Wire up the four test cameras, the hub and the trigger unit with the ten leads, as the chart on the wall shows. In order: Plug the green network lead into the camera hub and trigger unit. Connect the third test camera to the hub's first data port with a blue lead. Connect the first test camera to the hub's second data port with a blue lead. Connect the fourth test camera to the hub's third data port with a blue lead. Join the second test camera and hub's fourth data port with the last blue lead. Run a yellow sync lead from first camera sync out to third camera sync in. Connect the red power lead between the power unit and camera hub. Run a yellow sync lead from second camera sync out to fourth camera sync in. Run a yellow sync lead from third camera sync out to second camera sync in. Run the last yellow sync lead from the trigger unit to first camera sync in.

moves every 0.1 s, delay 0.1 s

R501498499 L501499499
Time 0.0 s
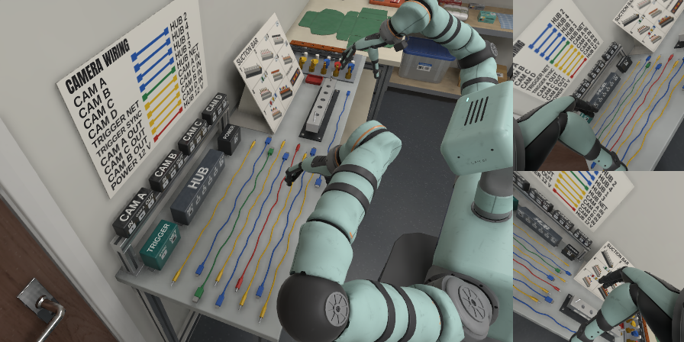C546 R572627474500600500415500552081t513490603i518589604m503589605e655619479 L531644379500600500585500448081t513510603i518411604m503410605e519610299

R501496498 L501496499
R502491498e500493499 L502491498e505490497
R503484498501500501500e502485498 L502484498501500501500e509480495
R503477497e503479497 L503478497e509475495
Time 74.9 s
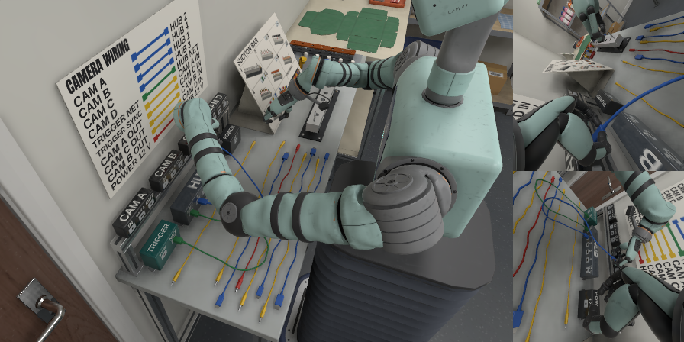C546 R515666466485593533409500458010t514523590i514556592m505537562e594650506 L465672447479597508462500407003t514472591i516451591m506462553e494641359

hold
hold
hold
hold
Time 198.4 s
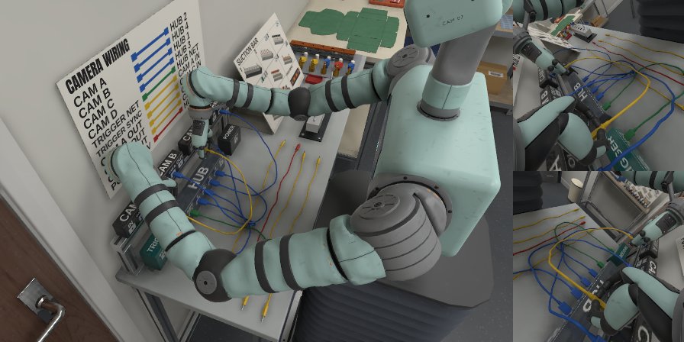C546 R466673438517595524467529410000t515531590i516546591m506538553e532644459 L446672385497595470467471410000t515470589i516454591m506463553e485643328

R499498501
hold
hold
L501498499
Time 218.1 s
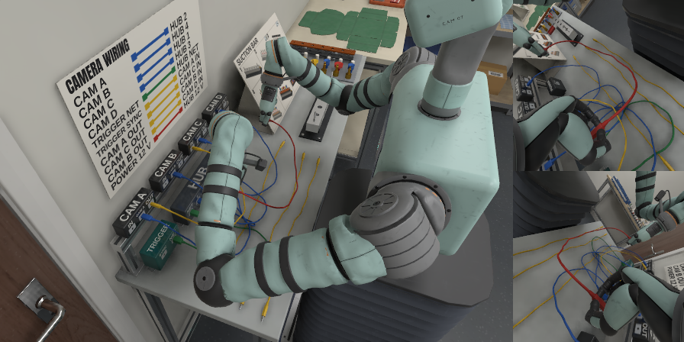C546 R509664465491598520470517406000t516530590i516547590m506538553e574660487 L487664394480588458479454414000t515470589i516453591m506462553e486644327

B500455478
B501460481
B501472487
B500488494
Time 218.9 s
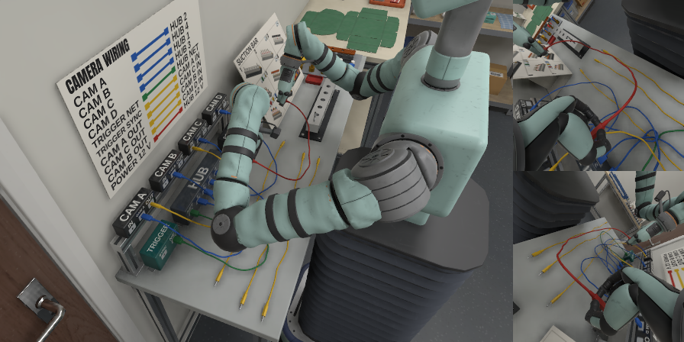C546 R522664488493598520464516408000t516530590i516547590m506538553e589660507 L496664418477588459473454415000t515470589i516453591m506462553e490644353

hold
hold
hold
hold
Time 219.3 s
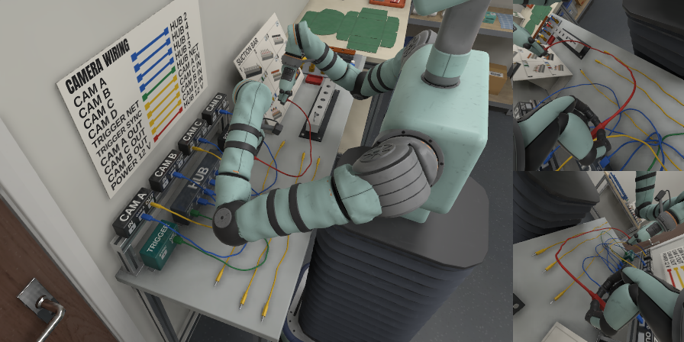C546 R523665491492598519464515408000t516530590i516547590m506538553e590660507 L497664421477588458473453416000t515470589i516453591m506462553e490644354

R495498496 L497499502
R489499497 L495499512
R480499496e482495498 L491499524
R470499494e474492496 L486499534500499500500
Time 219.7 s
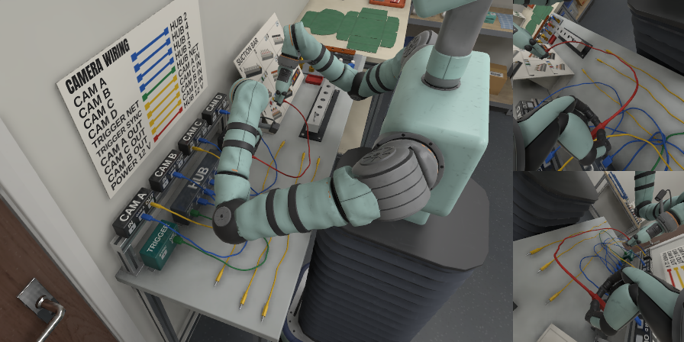C546 R519664489493598520464516408000t516530590i516547590m506538553e587660506 L495664424477588458473453416000t515470589i516453591m506462553e490643357

R463499492500501500500e467494488 L481500541
R459501490e464497480 L479502543501499501500
R462509490e468502474 L482510540e514499538
R469519492 L486520533e508494526
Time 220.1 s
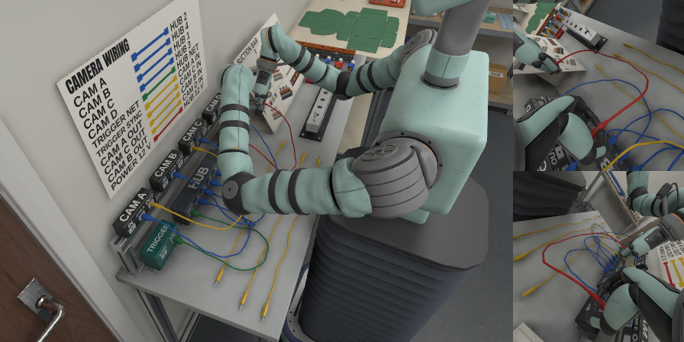C546 R502666486494598519463516408000t516530590i516547590m506538553e574657502 L486666443479588457475453416000t515470589i516453591m506462553e494643373

R481530494 L491530520e501494510
R492538496 L495537509e501502500
R498541498 L498540502502500501500e507512497
R499540498t502519489i504483489 L499540499
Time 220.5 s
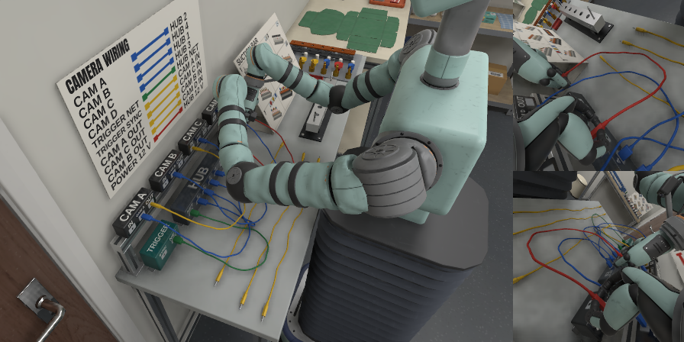C546 R495679484494598519463515408000t516529590i516547590m506538553e568662490 L483678451478588457475452416000t515470589i516453591m506462553e496641380

R498535494e507508493 L499535497
R496529489501501501500e505505498 L498529494
R493521486e501502498 L496521492
R492515484e498499499 L495515492
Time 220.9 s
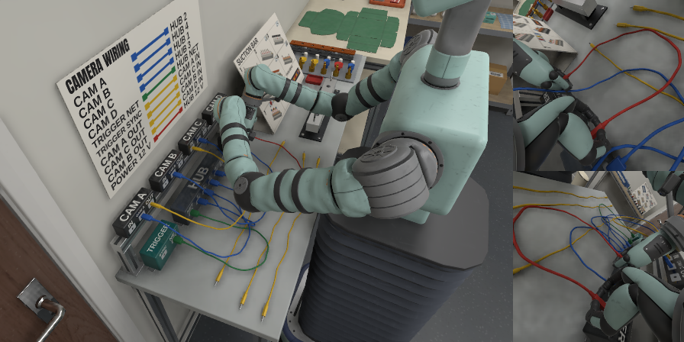C546 R493696481493598520463516409000t516530590i516547591m506538553e571666485 L481695450478588458475453415000t515470589i516453591m506462553e500647379

R494512489e497499499 L496512495t502482489i504518488
R497509496 L497509498
R499504499 L499505499
R501500500
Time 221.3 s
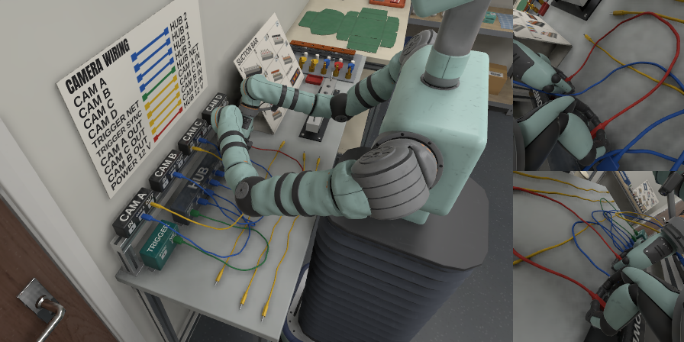C546 R490701478493598520463516409000t516530590i516547591m506538553e570666484 L479701448478588458475453415000t514470589i516453591m506462553e501649378

hold
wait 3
L501498499
L501498500
R501498500
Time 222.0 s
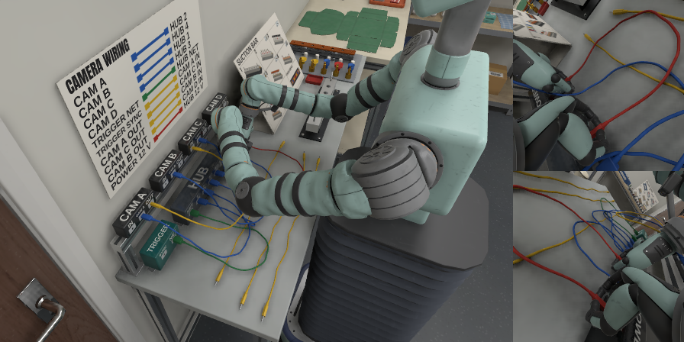C546 R490701478493598520462516409000t516530590i516547591m506538553e570666484 L479701448478588458475454415000t514470589i516453591m506462553e501650377

hold
L501498499
hold
R500499500500499500500
R498500501500497500500
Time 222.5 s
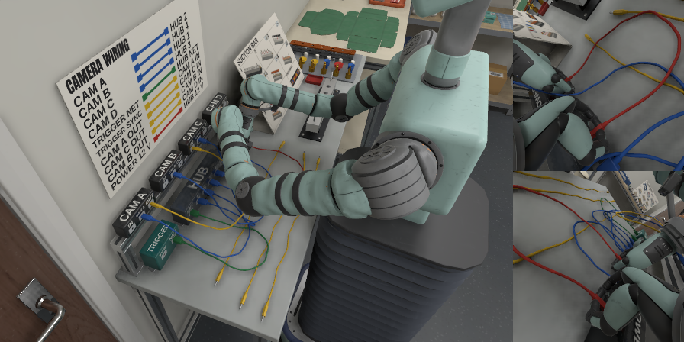C546 R490701478493598520462516409000t516530590i516547591m506538553e570666485 L479701448478588458475454415000t514470589i516453591m506462553e501650378

R498500501500497500500
R498499500 L499498501
R498498500 L498498501
R499497500 L498498501
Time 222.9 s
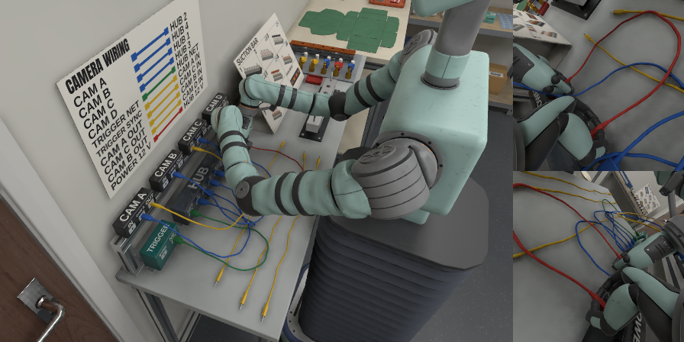C546 R489702479492598519466516407000t516530590i516547591m506538553e569665485 L479701449478588458475454415000t514470589i516453591m506462553e501649378

R499497500 L498498501
R499496499
R499496499 L500497501
R499496499 L499497502
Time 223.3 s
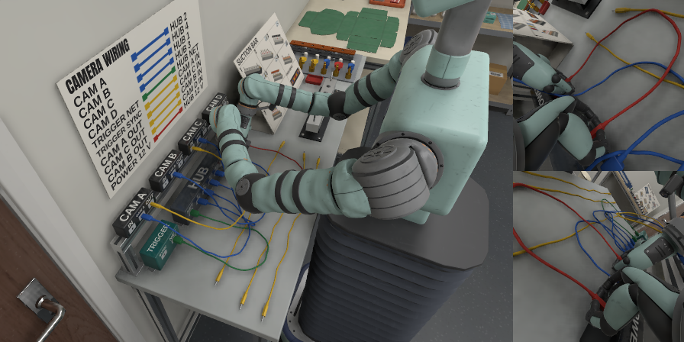C546 R489701479492598519465516407000t516530590i516547591m506538553e568664485 L478701449478588458475453415000t514470589i516453591m506462553e501649379

R500496500 L499497501
hold
hold
R499498500501497501500 L500498500500503501500
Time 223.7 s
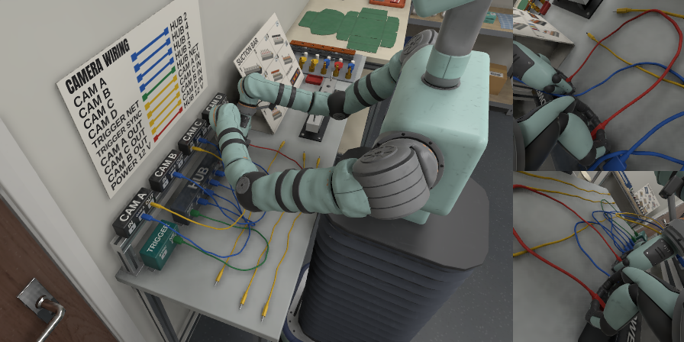C546 R488701479492598519465516407000t516530590i515547591m506538553e568664485 L478700450478588458475454415000t514470589i516453591m506462553e501648380

R499498500501494502500 L499498500501506501500
R498498501501494503500 L498499500501509502500
R496498501501494504500 L497499500501509503500
R495498502501496505500 L495498501502506504500
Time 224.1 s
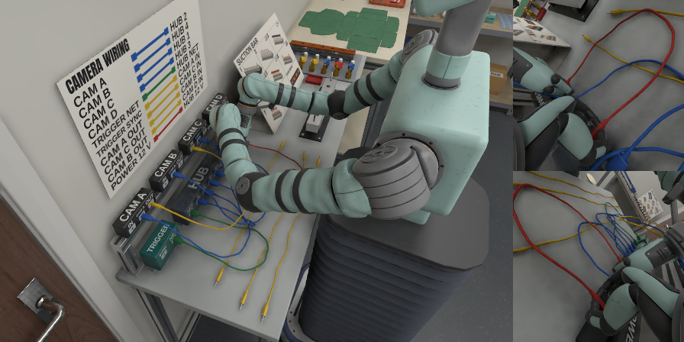C546 R488701479488597520471516406000t516530590i515547591m506538553e568664485 L477700450473588461469454417000t515470589i516453591m506462553e501648379

R494498502501499505500 L494498501503502505500
R493498502502500505500 L493499501503500505500
R493498502501500504500i504482487 L492499501502500504500
R494499502 L493499501501500503500
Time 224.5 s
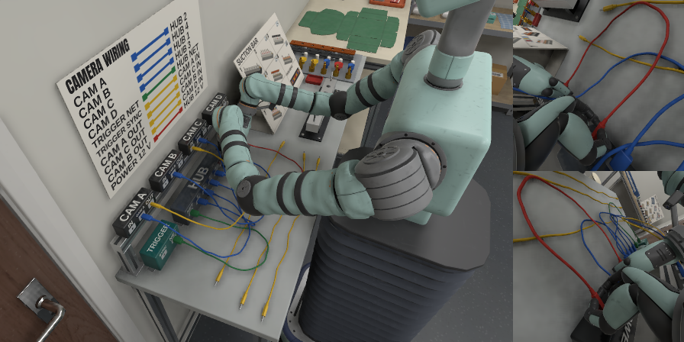C546 R487700480480596521473516405000t518530590i515547591m506538553e569665485 L476700451465587466468455417000t516470589i516453591m506462553e501649378

L495499501
hold
hold
R498498501500503500500 L497499500500498500500
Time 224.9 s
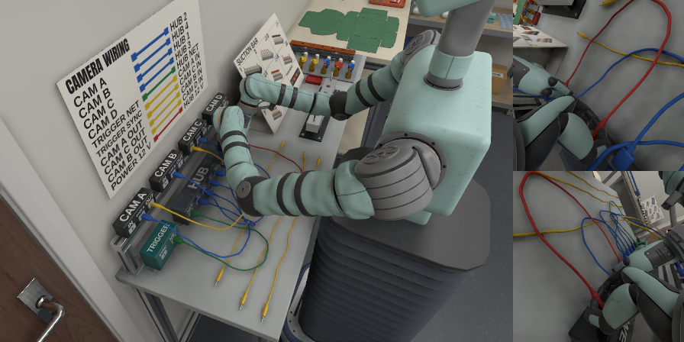C546 R486700480479595521473515405000t518530590i516547591m506538553e569665485 L475700451463587467469455416000t516470589i516453591m506462553e501649377

R499498500500505500500 L499499499500495500500
R500498500500506500500 L500498499500494500500
R501498499500506500500 L501498499500494500500
R501498499
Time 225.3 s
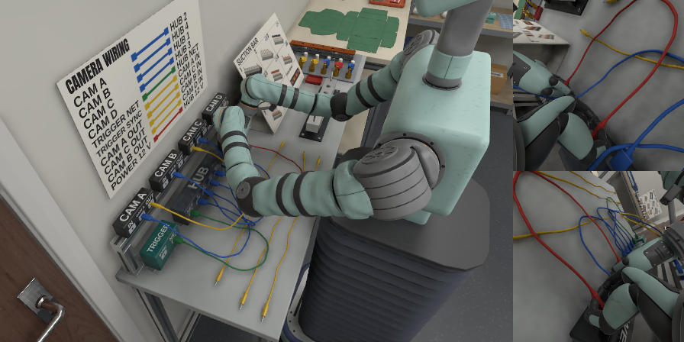C546 R486700480480595523468515407000t518530590i516547591m506538553e570666485 L476700451465587465474455415000t515470589i516453591m506462553e501649377

L501498499
hold
hold
R501498500 L500498498t503482489
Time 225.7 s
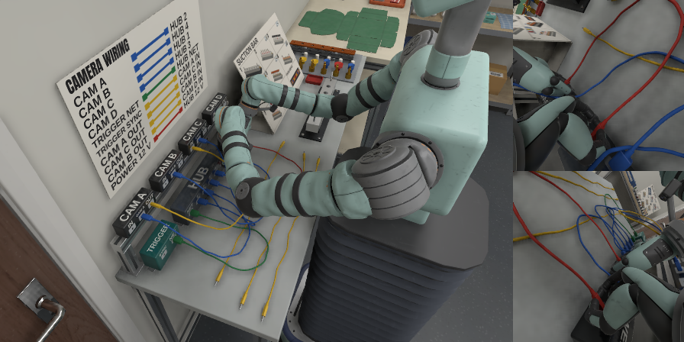C546 R486700480481595523465515408000t517530590i516547591m506538553e571666485 L476700451466587464477455414000t514470589i516453592m506462553e501650377

R501498501t500513492i503486491m500499502 Lt502486493i503514491m500500502
Rt498504498i500497497m500500505 L500497498t501496498i501503497m500500505
R501497500t498498501i500503500m500499508 L501497498t500502501i499497500m500502507
R506496499t498495501i499506500m500500507 L506497497t500505502i499495500m499501507
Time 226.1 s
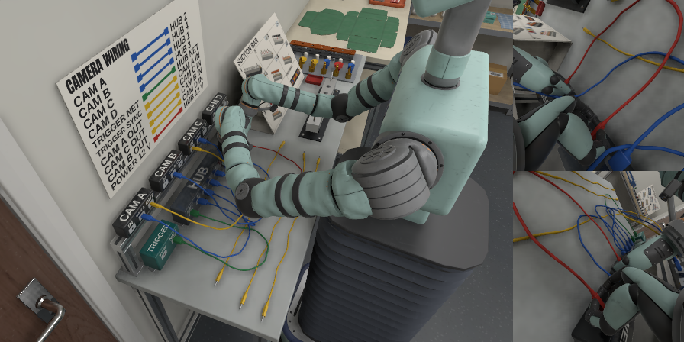C546 R486700480481595523465515408001t516530590i515549591m506537556e571666485 L476700450466587464477455414000t514470589i516451592m506463556e501650377

R510494497500501499500t498495501m500499503 L511494496500500498500t500505502i499495500
R513486501499502495500i499504500m499500502 L513484497498498494500t501505501
R514476505497504492500t500499500i500501500 L513472500497496492500t501502500i500499500m500500501
R512471506497508494500i500499500m500500501e498494509 L511463502499492495500m500500501
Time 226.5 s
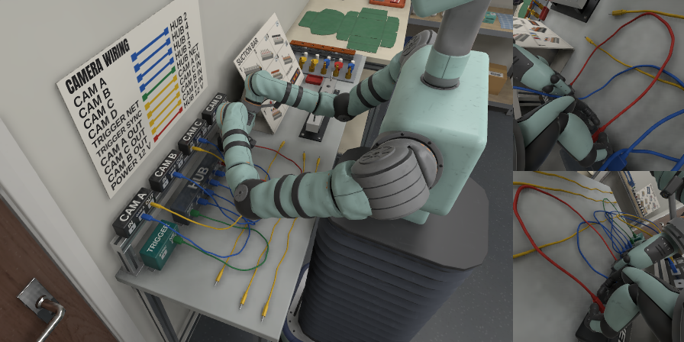C546 R491696480486596522464516408008t514525591i514555592m505536562e573667486 L480695449471588462476455414008t515475591i515446592m505464562e500650376

R510470505498513498500 L509457501503488500500t500499500i500501500
R508470503500516501500 L509453499505486504500
R507471501501517502500 L509453497506485505500
R506473501501518503500 L507460490507484506500
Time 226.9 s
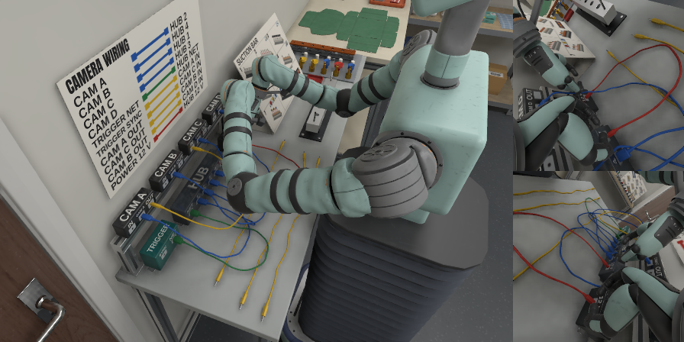C546 R495683483492597523446515417007t515525591i515554592m505536562e574666490 L484676450477590462492459409007t515475591i515446592m505464562e497645376

R506474501502518504500e503501501 L505468482507484506500
R507474501502517504500 L502480471506484506500
R508476501501517503500 L499490461506484506500
R510479501501517503500 L498495455506484505500e496508458
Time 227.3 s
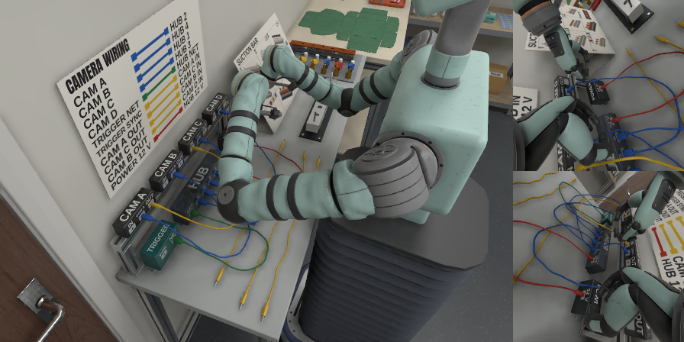C546 R498672484493596527425513435007t515525591i515553592m505536562e577666492 L486665441477591466519470406007t515475591i515446592m505464562e492642367

R513482500502517504500 L498498452506484505500t500501500i500499500e500510456
R517486500502517504500 L497499451506484506500e502508454
R520490500502517503500i500501500 L498499451506484506500e505505453
R523493501502517503500 L498499451506483506500e508504453
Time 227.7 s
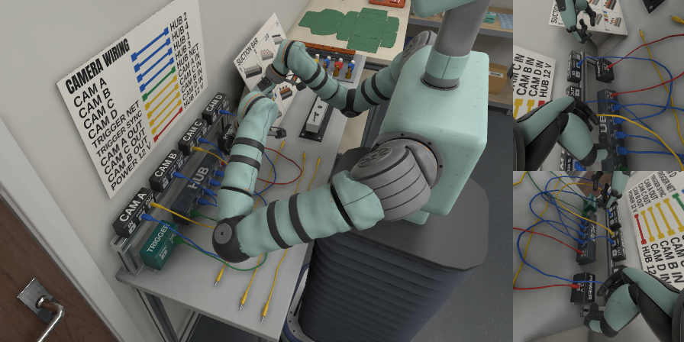C546 R503666484495595530411510455007t515525591i515553592m505536562e580667492 L485664423477593470540481410008t515475591i515446592m505464562e491646347

R525496501502517503500t500499500 L498499451505483506500e511503454
R526498501502517503500 L497500454505484506500
R527498501501517503500 L497499459505486505500
R527499500501518503500 L498499469503490503500
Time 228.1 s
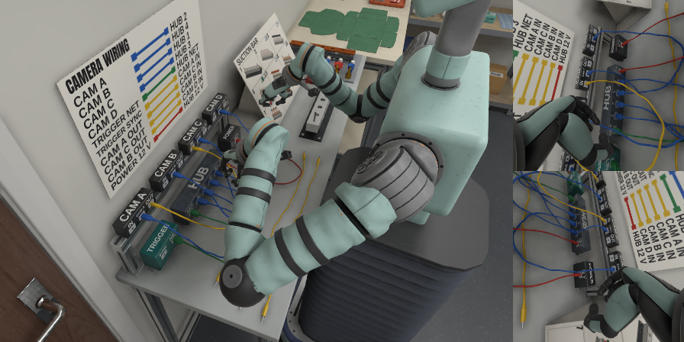C546 R515664485499594534402505483008t515525591i515554592m505536562e587671490 L483664400475593475564496423009t515476591i515445592m505464562e496647327

R526499500502517503500 L500500480501494502500
R521499501502513502500 L501500491500497502500
R515499501501510501500 L500499498500499501500
R508500501
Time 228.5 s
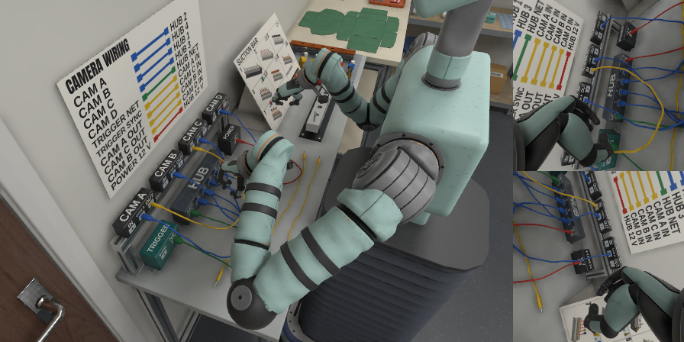C546 R525664485502593535400500506008t515524591i515554592m505536562e593675485 L483664392474593475570501429009t515476591i515445592m505464562e500647317

L501499500
hold
hold
hold
hold
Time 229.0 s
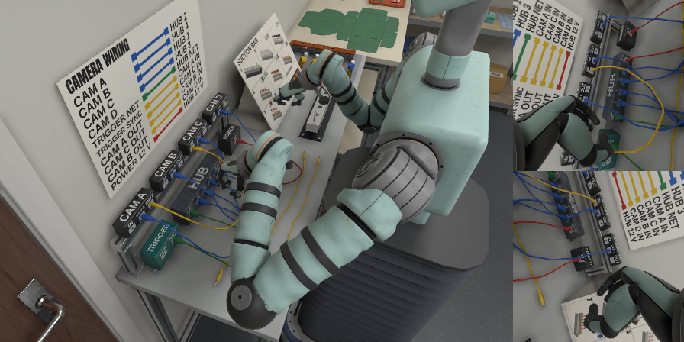C546 R526664485503593536400500509008t515524591i515554592m505536562e594676483 L483664392474593475570500429009t515476591i515445592m505464562e500646317

R502499500
hold
hold
B499499501
B491497506
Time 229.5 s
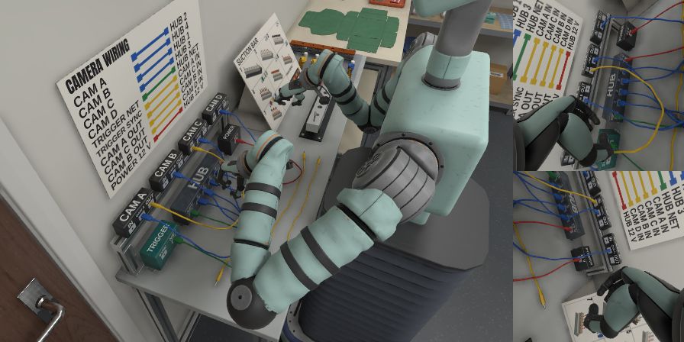C546 R526664485503593536400500509008t515524591i515554592m505536562e594676483 L483664392474593475570500429009t515476591i515445592m505464562e500646317

B477494514
B464490522
B459488525
B462489523
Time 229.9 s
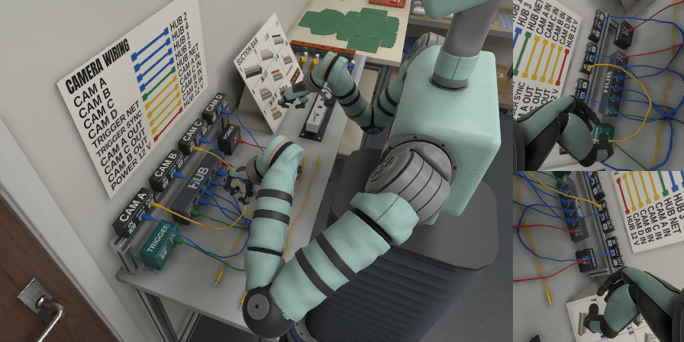C546 R531665481503593536400501505008t515524591i515554592m505536562e601677481 L491665387476594474573500432009t515476591i515445592m505464562e513646312

B473493517
L493502504
R489503502500501499500
hold
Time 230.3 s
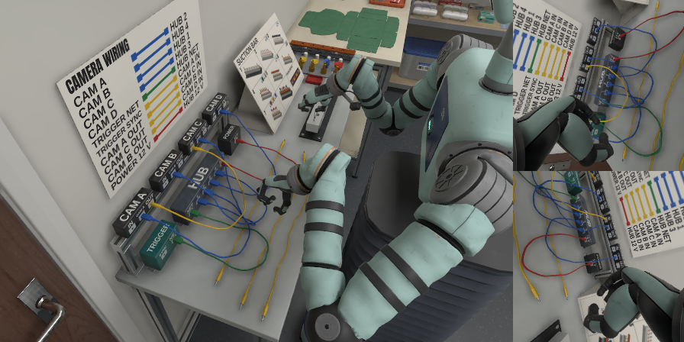C546 R543663476499593536400499500008t515524591i515554592m505536562e608676480 L508663379475593473576501435009t515476591i515445592m505464562e529647307

R498499500500500500500
hold
hold
hold
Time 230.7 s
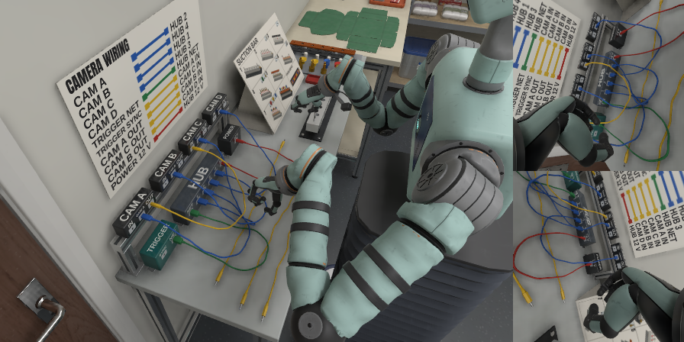C546 R539664476500593536400500500008t515524591i515554592m505536562e608677480 L504665380477594473576500435009t515476591i515445592m505464562e528647306

hold
hold
hold
R497503500498501500500 L495501498501499500500
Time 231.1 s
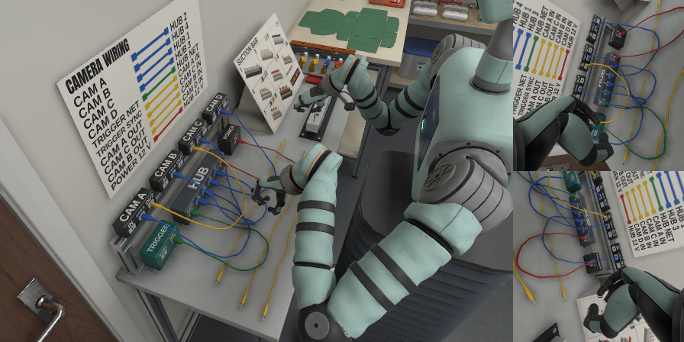C546 R540664476500593536400500500008t515524591i515554592m505536562e608676480 L505664380477593473576500435009t515476591i515445592m505464562e529647307

R495508498496503501500 L491503494502498499500
R501517492492507502500 L492508485504496498500
R510526487489509502500 L495514475506494497500
R517532483487510502500 L498519466507492496500
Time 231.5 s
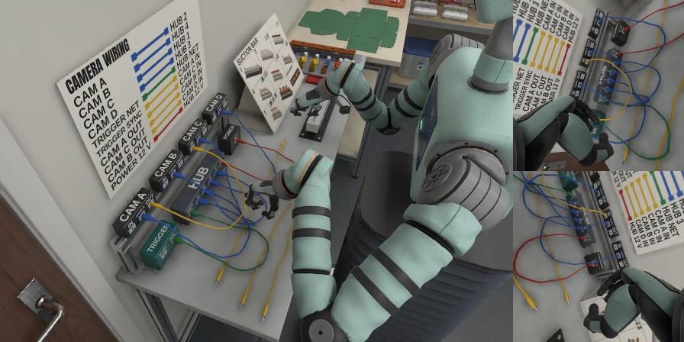C546 R539669475501596529400499506008t515524591i515554592m505536562e611677480 L501667377480595475578501438009t515476591i515445592m505464562e531646302

R521535482486511502500 L501522460508491496500
R524535482487511502500e546502496 L505523457508491496500
R525532484488510502500e545499497 L509523456508491495500
R518524489491507502500 L510523456508491495500
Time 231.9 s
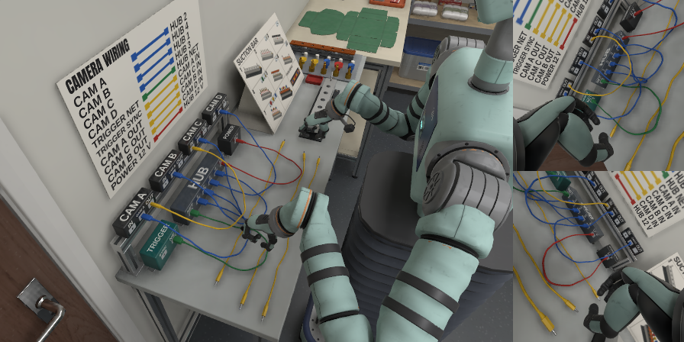C546 R547685466502600510403499523008t515524591i515554592m505536562e629679477 L501677360489598484586502449009t515476591i515445592m505464562e548642284

R509515495494504501500 L509523458508491496500
R504507498 L505522464507492496500
L501521473506493496500
L500516483504495498500
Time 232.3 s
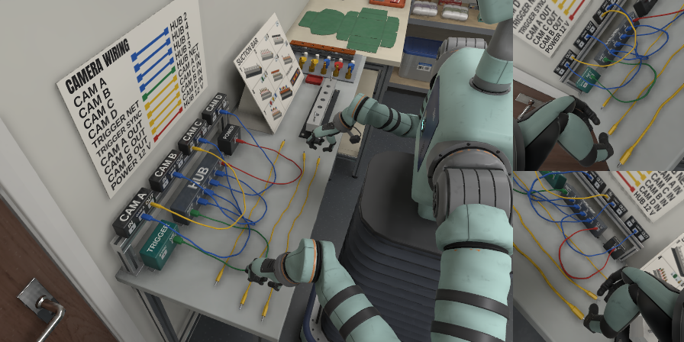C546 R552693462500600500405500530008t515524591i515554592m505536562e639679476 L505687342497600496592501460009t515476591i515445592m505464562e566633272

L500509490502497499500
L501503496
hold
hold
